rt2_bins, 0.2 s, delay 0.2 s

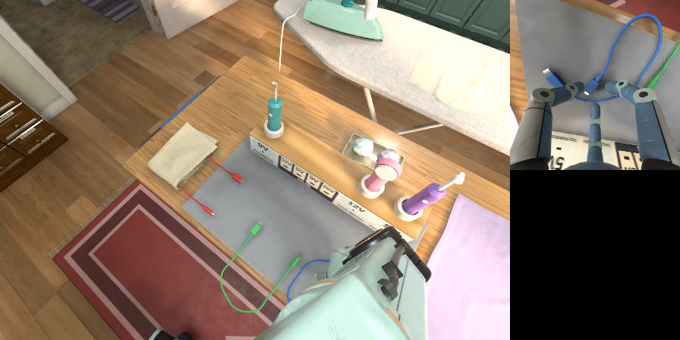R 502 -263 45, 0 0 -100, 37 93 0, 37, tips 0 -27 147, 23 13 146, -23 13 146. Base. Camera 379 -141 661, 37 25 -89, 51 -86 -3

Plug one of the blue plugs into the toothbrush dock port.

0 128 124 131 128 128 100 184 128 128 128 128 128 128 127 129 128 128 128 128
